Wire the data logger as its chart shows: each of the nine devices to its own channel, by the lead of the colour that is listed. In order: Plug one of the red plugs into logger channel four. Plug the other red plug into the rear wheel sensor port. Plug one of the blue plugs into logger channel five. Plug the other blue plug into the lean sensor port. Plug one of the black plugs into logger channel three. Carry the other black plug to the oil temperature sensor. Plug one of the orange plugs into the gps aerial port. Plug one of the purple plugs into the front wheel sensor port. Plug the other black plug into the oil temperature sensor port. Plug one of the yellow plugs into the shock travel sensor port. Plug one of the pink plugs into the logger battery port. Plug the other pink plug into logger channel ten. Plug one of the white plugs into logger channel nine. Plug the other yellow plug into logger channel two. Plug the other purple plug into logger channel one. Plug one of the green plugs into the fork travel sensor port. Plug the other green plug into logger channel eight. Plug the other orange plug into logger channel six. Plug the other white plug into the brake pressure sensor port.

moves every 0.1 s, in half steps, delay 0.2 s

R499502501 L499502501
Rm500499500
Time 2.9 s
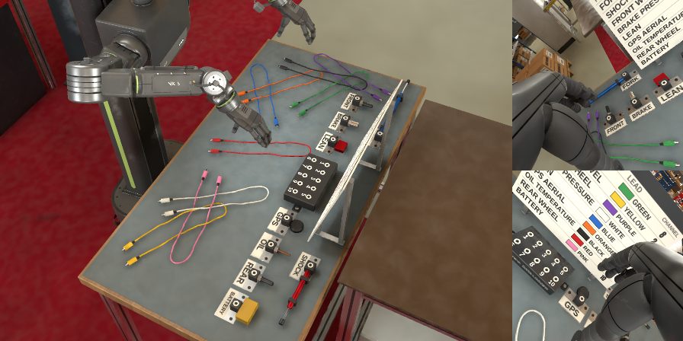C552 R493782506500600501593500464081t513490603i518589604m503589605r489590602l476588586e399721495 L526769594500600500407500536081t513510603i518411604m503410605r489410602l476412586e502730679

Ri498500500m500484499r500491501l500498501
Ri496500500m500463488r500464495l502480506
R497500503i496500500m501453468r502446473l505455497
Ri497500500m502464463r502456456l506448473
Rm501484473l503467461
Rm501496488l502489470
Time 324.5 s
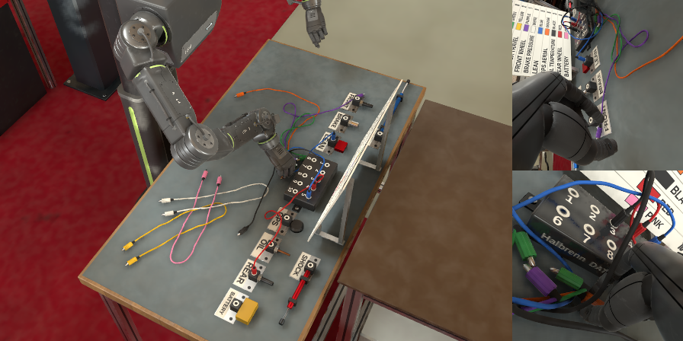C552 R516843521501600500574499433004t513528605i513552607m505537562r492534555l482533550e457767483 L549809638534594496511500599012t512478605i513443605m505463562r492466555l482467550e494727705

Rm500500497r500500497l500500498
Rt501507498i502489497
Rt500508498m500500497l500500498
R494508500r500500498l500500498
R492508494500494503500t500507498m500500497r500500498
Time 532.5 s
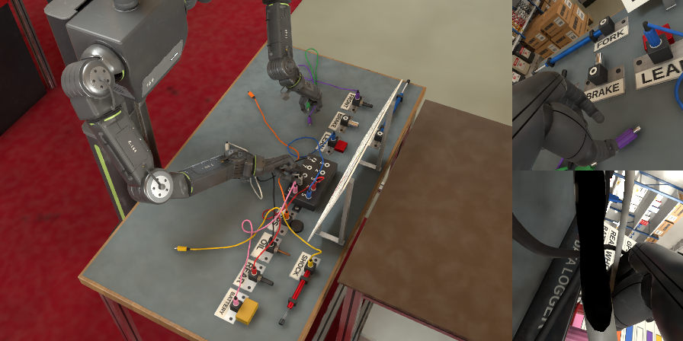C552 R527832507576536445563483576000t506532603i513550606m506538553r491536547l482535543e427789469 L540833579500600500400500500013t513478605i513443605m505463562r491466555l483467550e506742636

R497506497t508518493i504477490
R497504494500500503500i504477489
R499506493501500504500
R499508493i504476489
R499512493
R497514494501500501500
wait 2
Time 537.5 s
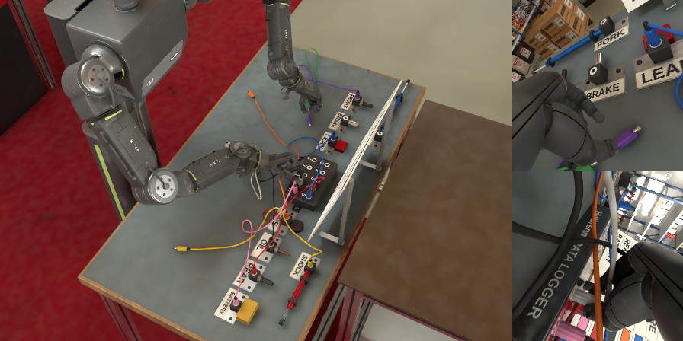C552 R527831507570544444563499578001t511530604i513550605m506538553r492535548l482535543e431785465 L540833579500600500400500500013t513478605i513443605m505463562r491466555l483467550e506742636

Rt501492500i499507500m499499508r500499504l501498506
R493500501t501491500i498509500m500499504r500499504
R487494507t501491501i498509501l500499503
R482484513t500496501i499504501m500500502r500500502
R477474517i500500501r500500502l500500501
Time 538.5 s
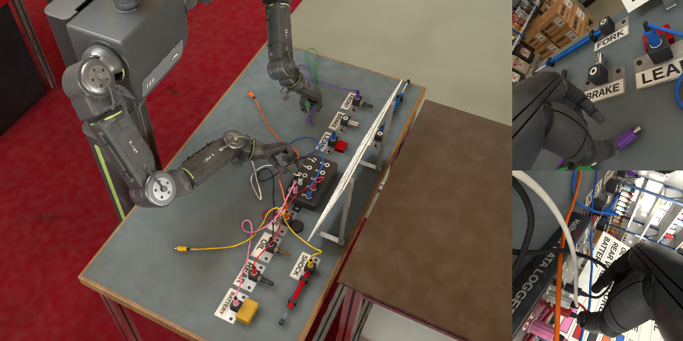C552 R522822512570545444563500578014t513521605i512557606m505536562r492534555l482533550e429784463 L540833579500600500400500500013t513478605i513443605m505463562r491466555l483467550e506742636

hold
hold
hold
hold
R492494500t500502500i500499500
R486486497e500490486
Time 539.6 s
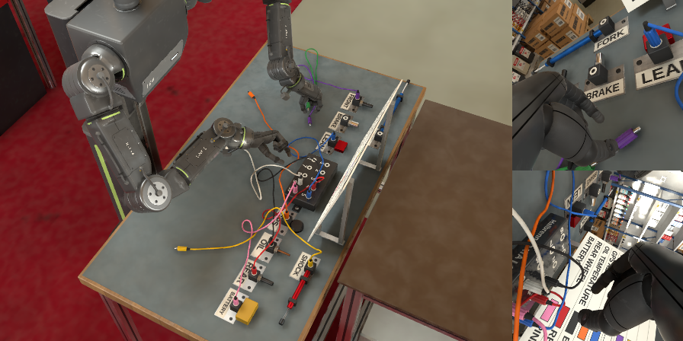C552 R514811511570549447560500580011t513523605i512557606m505536562r492534555l482533550e426781455 L540833579500600500400500500013t513478605i513443605m505463562r491466555l483467550e506742636

R411490442517484525500
R410496438517482528500e434422408
R412500435518480530500
R414508431518480533500
R415514429517480534500
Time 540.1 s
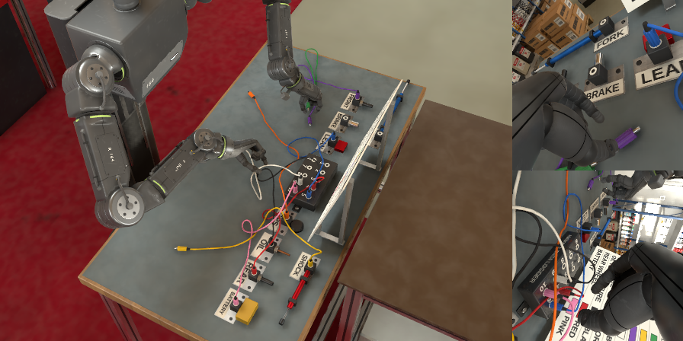C552 R496810500564567463550500587011t513523605i512557606m505536562r492534555l482533550e412767436 L540832579500600500400500500013t513478605i513443605m505463562r491466555l483467550e506742636

R418516429517480534500
R422518431515480535500
R424518432515482535500
R425518433514482534500
R428520433511482534500
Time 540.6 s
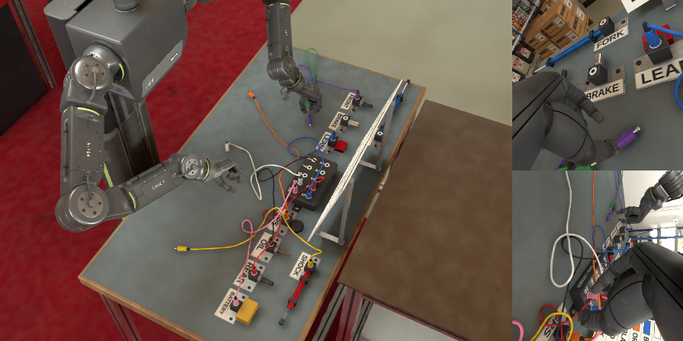C552 R477814485549585481535501594011t513523605i512557606m505536562r492534555l482533550e400746424 L540832579500600500400500500013t513478605i513443605m505463562r491466555l483467550e506742636

R434520433510484533500e500410483
R436524431508486534500e484446493
R434528433508484534500
R428532436508482534500
R425536436508480534500
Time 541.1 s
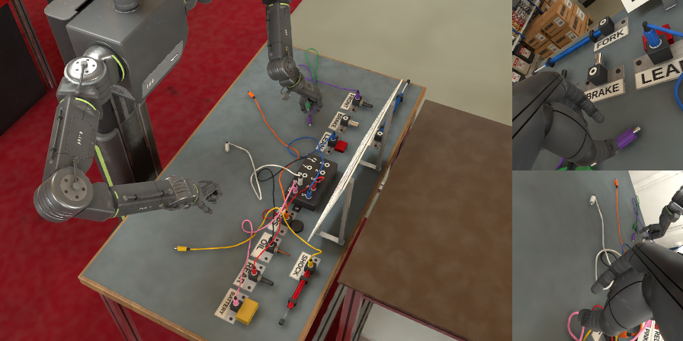C552 R463818473531595491524501597011t513523605i512557606m505536562r492534555l482533550e397732421 L540832579500600500400500500013t513478605i513443605m505463562r491466555l483467550e506742637

R431540436507482533500
R436544439506482531500
R449548449504486527500
R462548462501490521500
R476544476500494514500
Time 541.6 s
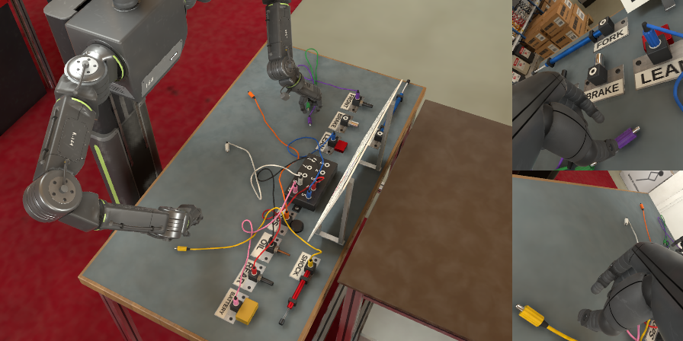C552 R446828459506600500510499600011t513523605i512557606m505536562r492534555l482533550e392734422 L540832579500600500400500500013t513478605i513443605m505463562r491466555l483467550e506741636

R484536487499496507500
R492524494
R496514499
hold
hold
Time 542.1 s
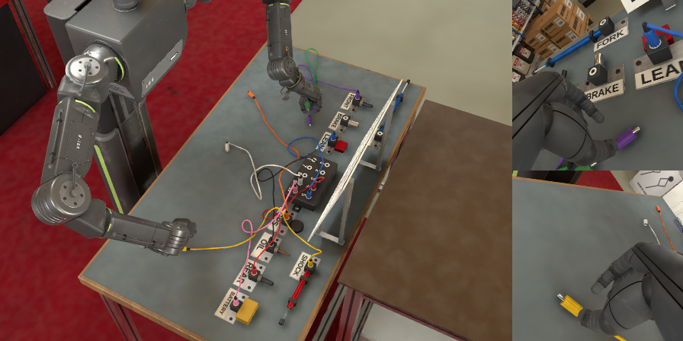C552 R443835455500600500507500600011t513523605i512557606m505536562r492534555l482533550e395737422 L540832579500600500400500500013t513478605i513443605m505463562r491466555l483467550e506741636

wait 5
R500506503
R500512503
R501520504
R501526504500502500500
R503530503
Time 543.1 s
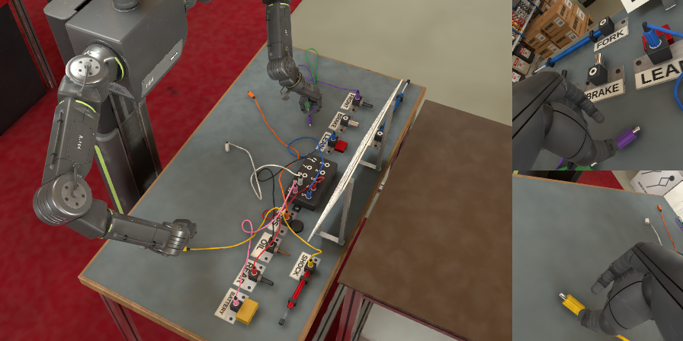C552 R443836456500600500507500600011t513523605i512557606m505536562r492534555l482533550e396738422 L540832579500600500400500500013t513478605i513443605m505463562r491466555l483467550e506741636

R503530503500502500500
R501524501500502500500
R500520503
R499514501
R499512501
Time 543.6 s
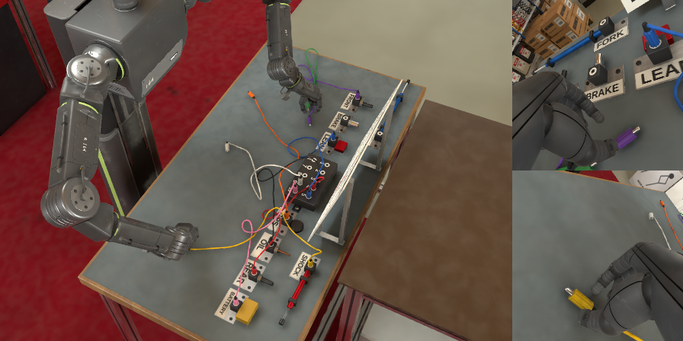C552 R444841456500600500508500600011t513523605i512557606m505536562r492534555l482533550e399742423 L540832579500600500400500500013t513478605i513443605m505463562r491466555l483467550e506741636

hold
hold
Rt500503500i500496500
Rt500505500i501494500
hold
Rt500505500i501492500
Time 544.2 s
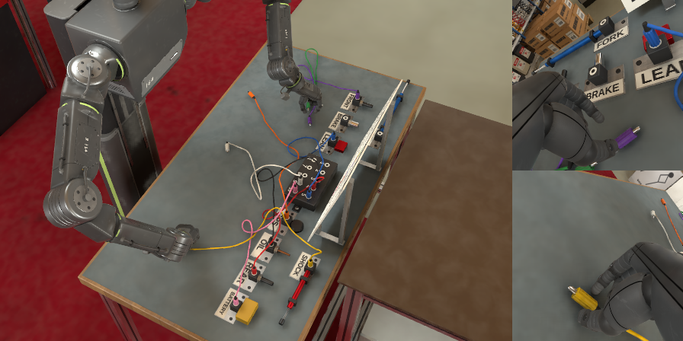C552 R444843457499600500508500600010t513524605i512556606m505536562r492534555l482533550e399742423 L540832579500600500400500500013t513478605i513443605m505463562r491466555l483467550e506741636

Rt500505500i501492499
Rt500505500i501491499
Rt500501500
Rt500506498i501490497m500500499r500500499
R499506499499500501500t501507497m500500497r500500497l500500498
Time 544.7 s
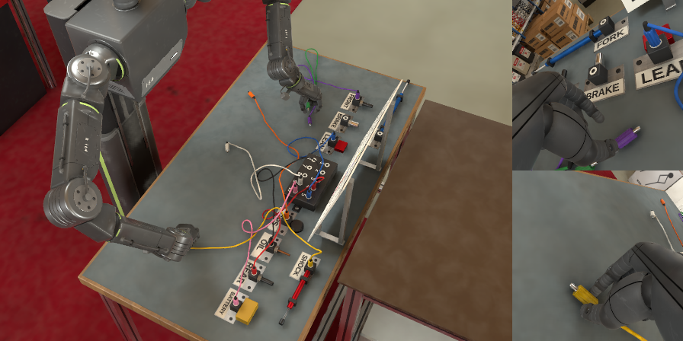C552 R444843457500600501508499600003t513529605i513551607m505536562r492534555l482533550e399742423 L540833579500600500400500500013t513478605i513443605m505463562r491466555l483467550e506741636

R500506497500500508500t501509497i502489497
R503506497501500518500m500500497
R503504497500500528500m500500497r500500498l500500498
R504504499501500535500r500500498
R504506499501500541500
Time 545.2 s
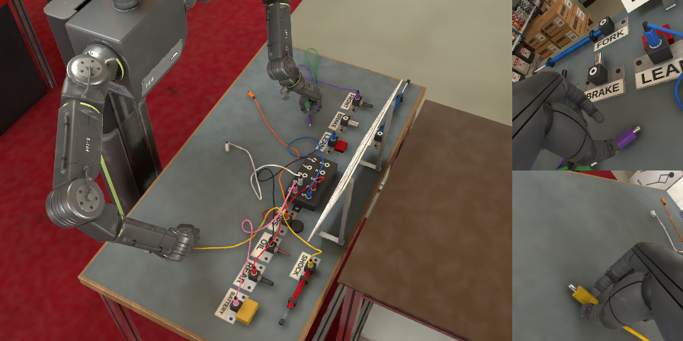C552 R444843457495600501508499600002t513529605i513550607m505537559r492534553l482533548e401743423 L540832579500600500400500500013t513478605i513443605m505463562r491466555l483467550e506741636

R504506499503500542500m500500498r499501498l500501499
R503506500503500542500
R503506500501500541500
R504506501501500535500
R503506500501500530500
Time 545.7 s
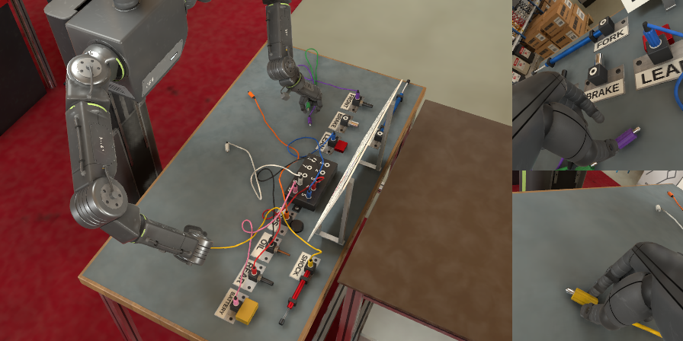C552 R444843456464593504509499600002t512529605i513549607m506537556r491535550l482534546e415747427 L540833579500600500400500500013t513478605i513443605m505463562r491466555l483467550e506741636

R501506501501500521500
hold
hold
hold
hold
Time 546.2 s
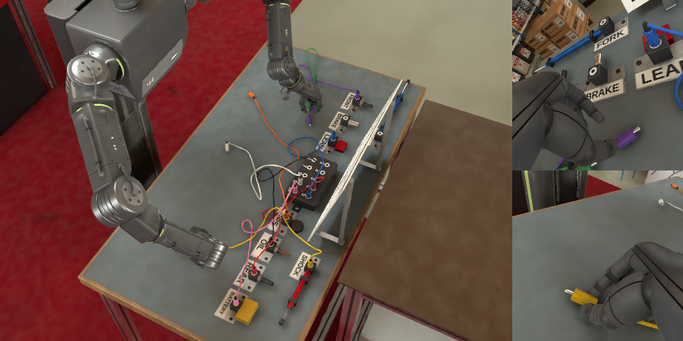C552 R445843456448586505509500600002t513528605i514549607m506537556r491535550l482534546e421750430 L540833579500600500400500500013t513478605i513443605m505463562r491466555l483467550e506741636

R497494500
R497480503
R503458508
R510438516500500497500
R521420527500500492500
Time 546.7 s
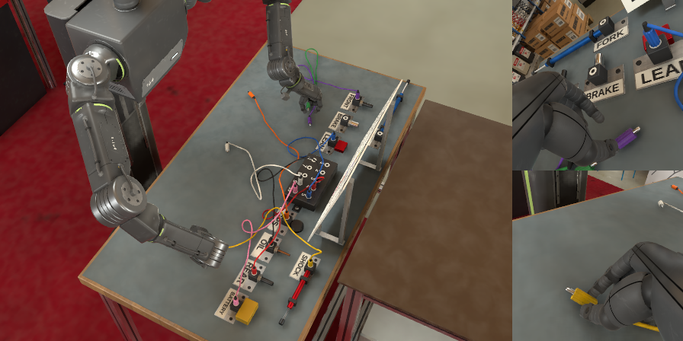C552 R445841457448585504509500600002t513528605i514549607m506537556r491535550l482534546e421749429 L540833579500600500400500500013t513478605i513443605m505463562r491466555l483467550e506741636

R531410537499502484500e477438477
R542408545497506477500
R549412552497510472500
R555422558496512465500
R558432561496514459500e477460489
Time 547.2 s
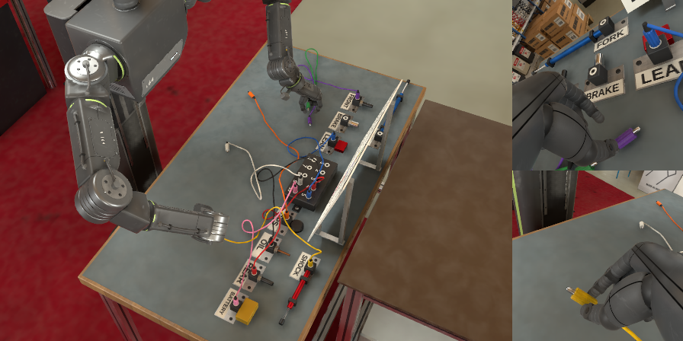C552 R451823464458590504510501599002t513528605i514549607m506537556r491535550l482534546e416738424 L540832579500600500400500500013t513478605i513443605m505463562r491466555l483467550e506741636

R558444561496516456500
R558454561494516455500
R556462559493516456500
R558468558490516456500e516474501
R558476555490516456500
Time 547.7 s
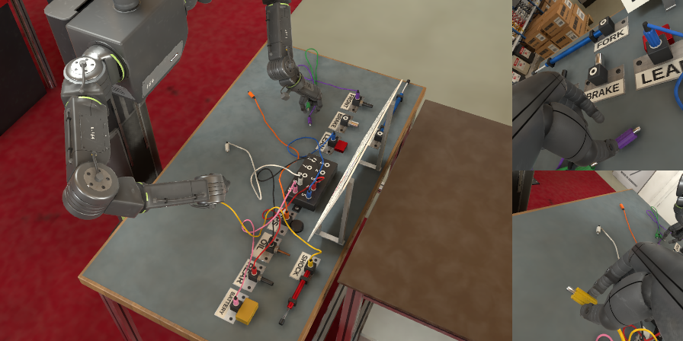C552 R465809476487599502521501598002t513528605i514549607m506537556r491535550l482534546e412730422 L540832579500600501400500500013t513478605i513443605m505463562r491466555l483467550e506742637

R555482555490516456500e530484507
R555486558487516456500e528508509
R554486559487516456500t502509498i501491497l500500499 Le501494499
R555490558486516455500e521560513
R556494554486516455500
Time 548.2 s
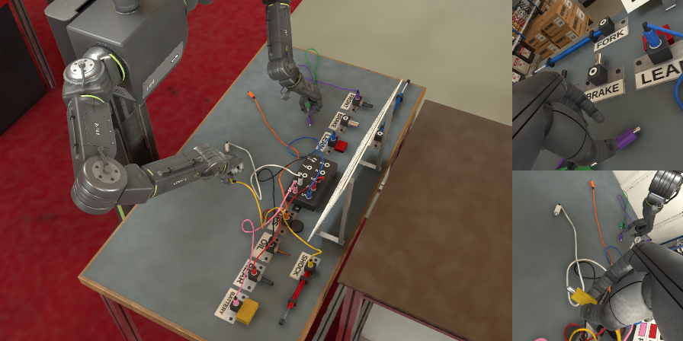C552 R481804489521597490534502594001t513528605i514549607m506537556r491535550l482534545e418728423 L540833579500600500400500500013t513478605i513443605m505463562r491466555l483467550e506743637

R559504548483516455500
R559508548482516456500
R562508548482518456500
R564510550480518458500
R564512550479518456500
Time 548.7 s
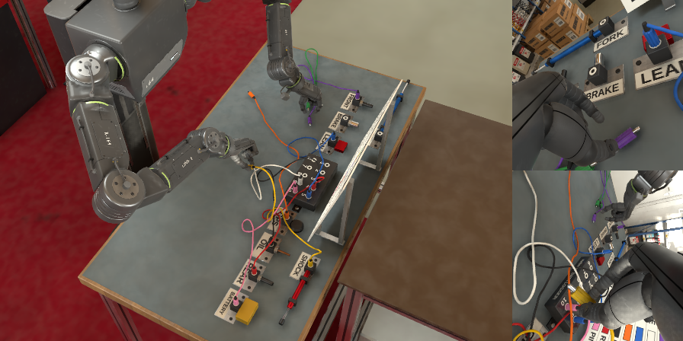C552 R493803499546586477543501590001t514529605i513548606m506537556r491535549l482534545e423742427 L540833579500600500400500500013t513478605i513443605m505463562r491466555l483467550e506741636

R564516550477516458500
R565522551476516459500e556578576
R571530554475516460500
R579538554473516462500
R588542551475514463500
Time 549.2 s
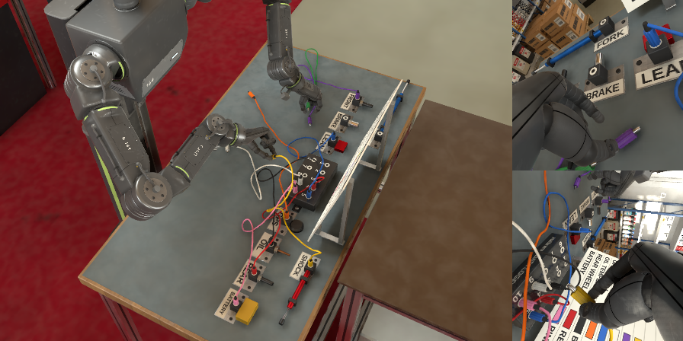C552 R510805510566561456555500583001t514529605i513548606m506537556r491535549l482534545e435764444 L540833579500600501400500500013t513478605i513443605m505463562r491466555l483467550e506742636

R588552543479510470500e549544598
R585560537486506480500
R582568526492504489500
R581574516t499509498i501492498
R575572504
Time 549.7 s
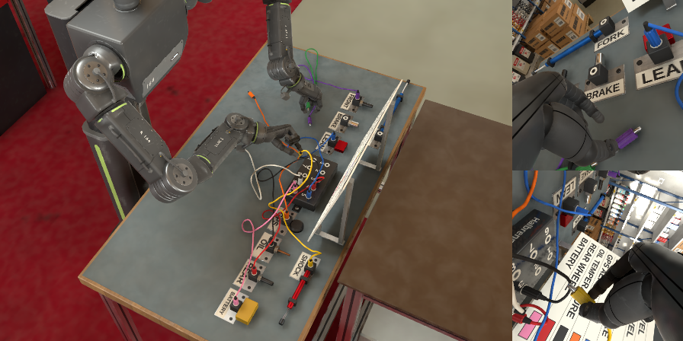C552 R530815519572540444561500579001t514529605i513548606m506537556r491535549l482534545e446774465 L540833579500600500400500500013t513478605i513443605m505463562r491466555l483467550e506742636

R565564497
R551546489
R537530486
R520516486
hold
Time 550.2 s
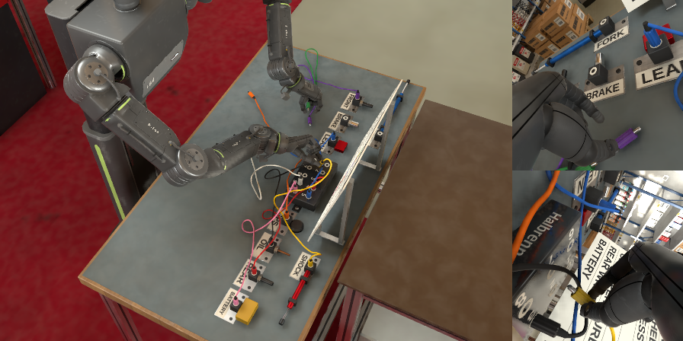C552 R543826519572539443562499579001t513529605i513549607m506537556r491535549l482534545e450776476 L540833579500600500400500500013t513478605i513443605m505463562r491466555l483467550e506742636

hold
hold
R499502499
hold
hold
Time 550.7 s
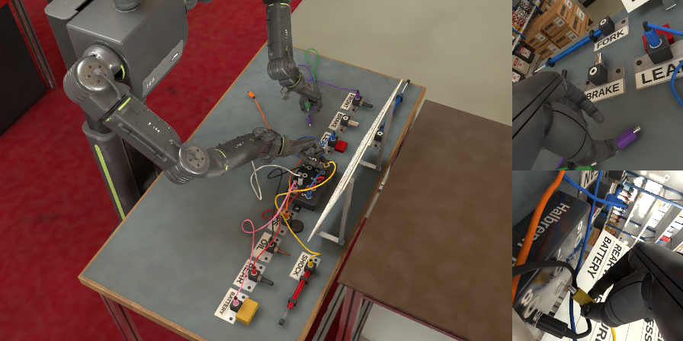C552 R545827518572540443562500579001t512529605i513549607m506537556r491535549l482534545e450776477 L540833579500600500400500500013t513478605i513443605m505463562r491466555l483467550e506742636

hold
hold
R501494499e508488494
R501484499500498500500
R494472506501496501500t502508497
R480466517503494506500
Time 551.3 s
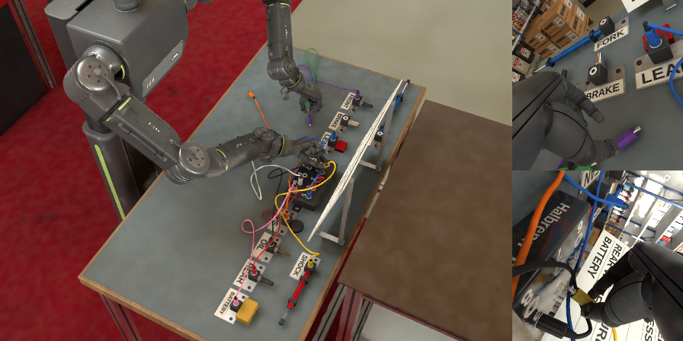C552 R545827518572540443562500579001t512530605i513549607m506537556r491535549l482534545e451776477 L540833579500600500400500500013t513478605i513443605m505463562r491466555l483467550e506742636

R463470531504492507500
R449482540506492508500
R441498548507490510500
R439510549508488511500e490504490
R442524544508488511500
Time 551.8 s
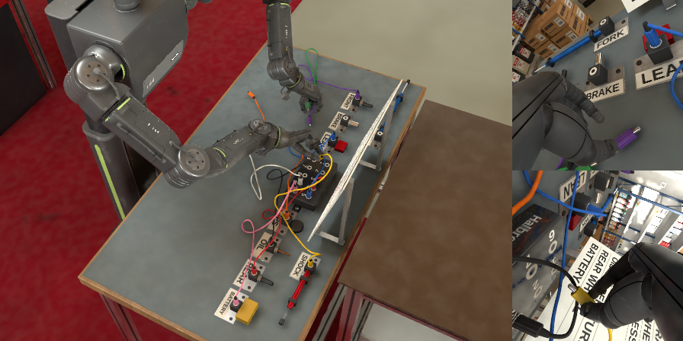C552 R541821522573543448558500581001t513530605i513549607m506537556r491535549l482534545e451773472 L540833579500600500400500500013t513478605i513443605m505463562r491466555l483467550e506742636

R450538535508488511500
R462556524507488510500
R473568513506490508500
R489562503
R499548499e499508516
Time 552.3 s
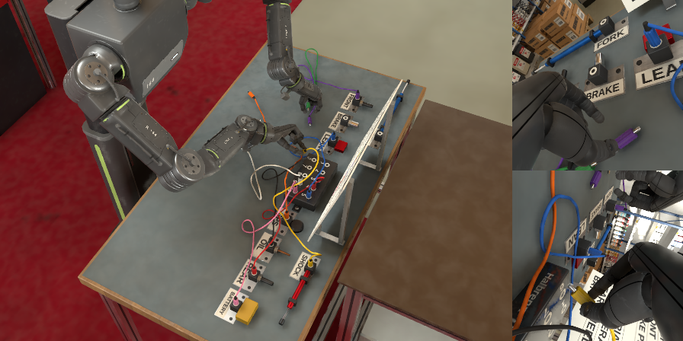C552 R529829532573553458550500587000t513530605i513549607m506537556r491535549l482534545e447777472 L540833579500600500400500500013t513478605i513443605m505463562r491466555l483467550e506742636

R504526496
R506512494
R506504494
R507500493
R508500492t499508498
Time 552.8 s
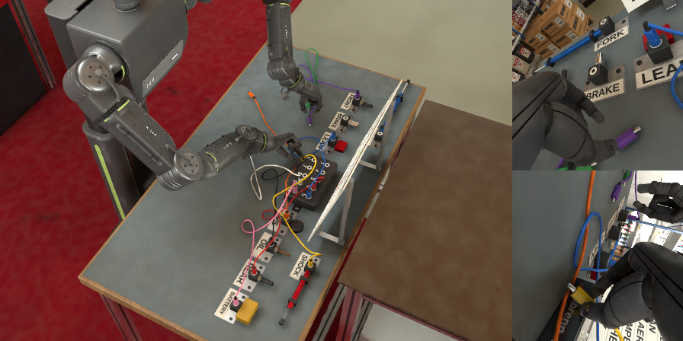C552 R529836532573555459549500587000t514530605i513549607m506537556r491535549l482534545e446779475 L540833579500600500400500500013t513478605i513443605m505463562r491466555l483467550e506742636

R511502492500500500500
hold
Rt496508497
hold
hold
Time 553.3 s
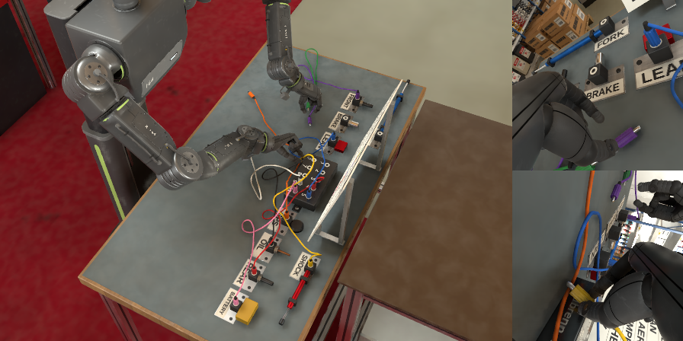C552 R529836532573555460548500588001t516529605i513549607m506537555r491535549l482534545e447778475 L540832580500600500400500500013t513478605i513443605m505463562r491466555l483467550e506742636

hold
R508502492504500507500
R508500492508500517500t495507498
R508500492511500523500m500500501l501500501
R508500492513500524500
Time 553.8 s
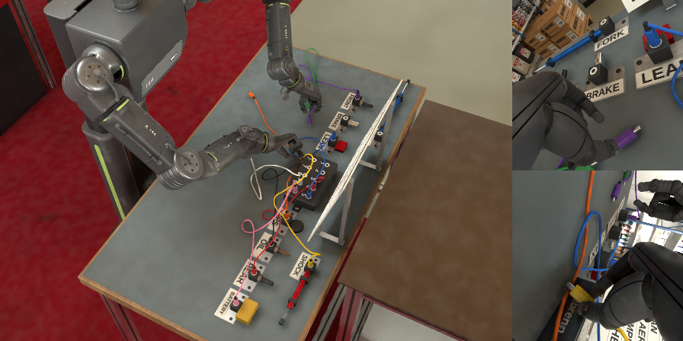C552 R529836532572557461548500588001t516529604i513549607m506537556r491535549l482534545e447777474 L540832579500600500400500500013t513478605i513443605m505463562r491466555l483467550e506742636

R507500493513500521500r500500501
R506500492510502518500t496507498
hold
hold
R504502493501500501500
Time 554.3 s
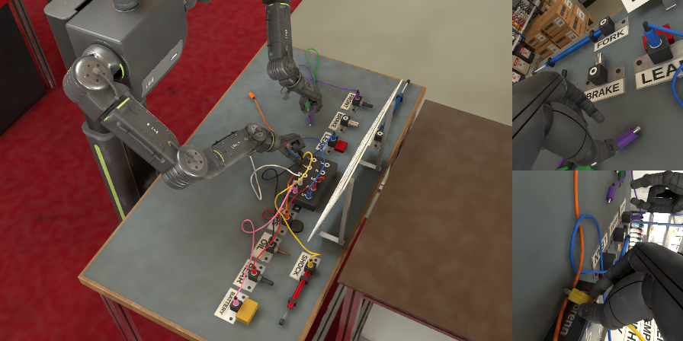C552 R530836531562571466548500588001t515528605i513548607m506537556r491535550l482534546e451773472 L540832579500600500400500500013t513478605i513443605m505463562r491466555l483467550e506742636

hold
hold
Rt497507498m500500501
R504504493t497506499i501493498l500500501
R504506493r500500501
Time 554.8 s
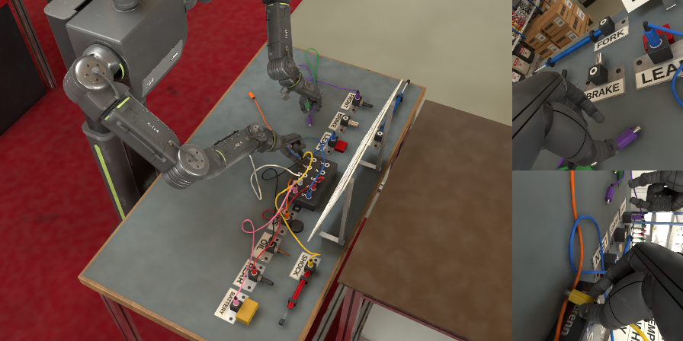C552 R530837531560573467548500588002t514528605i513548607m506537557r491535550l482534546e451773472 L540832579500600500400500500013t513478605i513443605m505463562r491466555l483467550e506742636

R504508493i501494498m500500501
Rt498506498
Rm500500501r500500501
Rm500500501l500499501
hold
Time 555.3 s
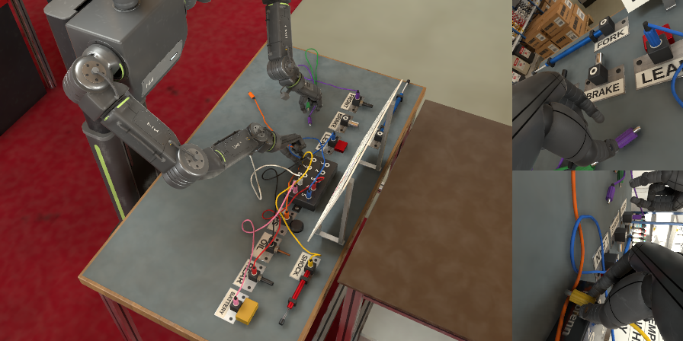C552 R530837531561572467548500588002t513528605i513549606m506537558r491535552l482534547e451773472 L540832579500600500400500500013t513478605i513443605m505463562r491466555l483467550e506742636

hold
R499502496t498509498i501492498
R494498497499502499500t499510497i502491497m500500498r500500499l500501499
R492484500496502496500r500500498l501501498
R493470501494502492500i502490497m500500498
R497456500492504486500t499508498i501491498m500500498r500501498
R506454497489508480500t500507498i500492498m500500499
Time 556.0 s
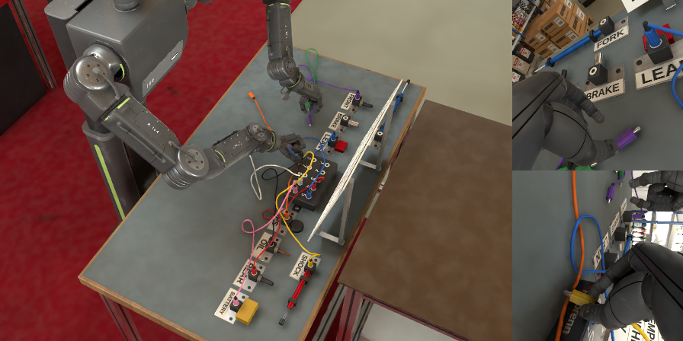C552 R529836531561571466549500587001t513529605i514549606m506537557r491535551l482534546e451773471 L540833579500600500400500500013t513478605i513443605m505463562r491466555l483467550e506742636

R521462490487508476500e507496507
R537472483486508475500t502507498m500500501r500500501
R545486475484508476500r500499501
R547496470483510475500
R544502462484508476500
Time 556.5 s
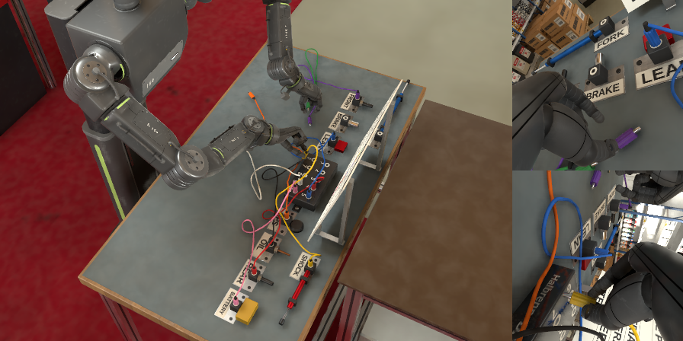C552 R534827529569558457553500585002t512528605i513549607m506537556r491535550l482534545e451773472 L540833579500600500400500500013t513478605i513443605m505463562r491466555l483467550e506742636

R540506460486508477500i502491497
R534508460489506483500
R527510465t501508498i502490497
R518508470496502493500i501491497r500500499
R511506477t501507498
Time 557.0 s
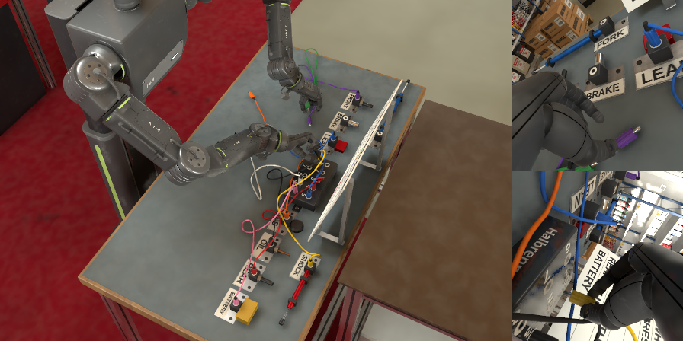C552 R543826521574542447558500581002t513528605i514548606m506537557r491535551l483534545e451775476 L540833579500600500400500500013t513478605i513443605m505463562r491466555l483467550e506742636

R506504486
Rt500507498r500500501
hold
hold
R496502501
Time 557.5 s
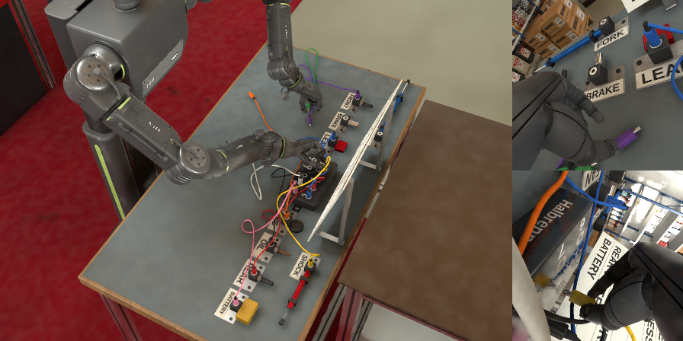C552 R546827517575539446559500581002t513528605i513548606m506537557r491535550l483534545e451775476 L540833579500600500400500500013t513478605i513443605m505463562r491466555l483467550e506742636

R492502503
R490504504
R492506503
R496508501
R499508501
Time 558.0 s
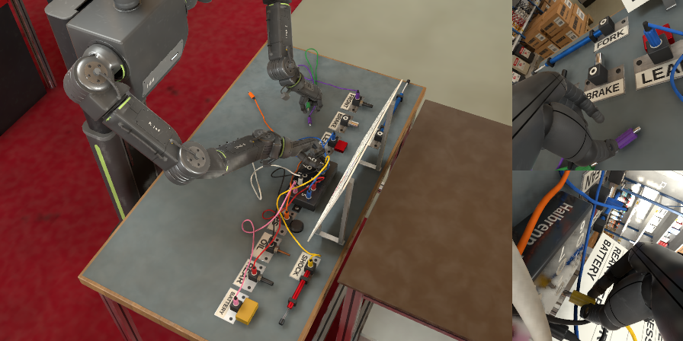C552 R545828518575539446559500581002t512528605i513548606m506537557r492535551l483534545e451775476 L540833579500600500400500500013t513478605i513443605m505463562r491466555l483467550e506742636

R497508500
hold
R496506499
hold
hold
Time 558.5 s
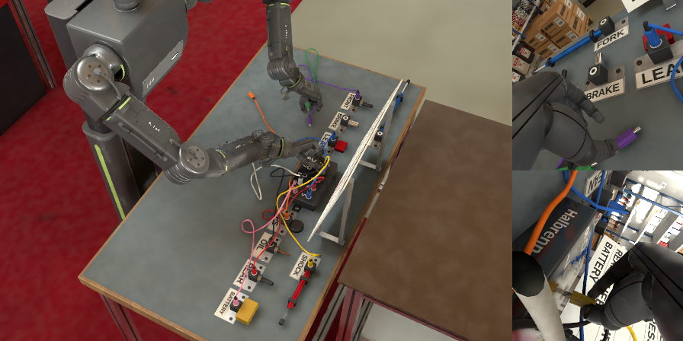C552 R545829518575539446559500581002t512528605i513548606m506537557r492535551l483534545e450776477 L540833579500600500400500500013t513478605i513443605m505463562r491466555l483467550e506742636

hold
R497504497t502511497i502488496e507492496
R494506494t502516495i503483494m500500499r500501498
R496510493t503520493i504479491m500500498l500501499
R496516493t503521492i504477490l500500498
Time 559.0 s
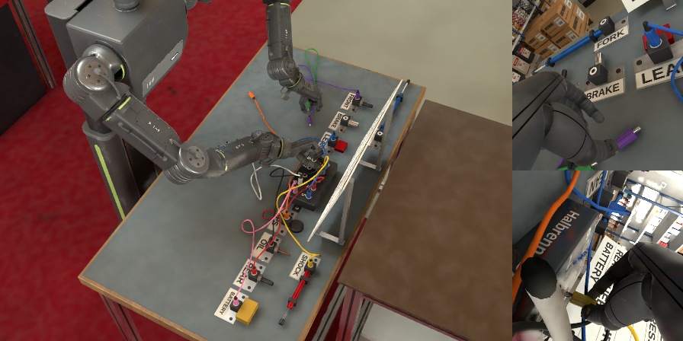C552 R544829518575539446559500581001t511528605i513548606m506537557r492535551l483534545e451776477 L540833579500600500400500500013t513478605i513443605m505463562r491466555l483467550e506742636

R497518494t503521492m500500498r500501498l500500498
R497518494m500501498l500500499
R499518496r500501498l500501499
R497516497
hold
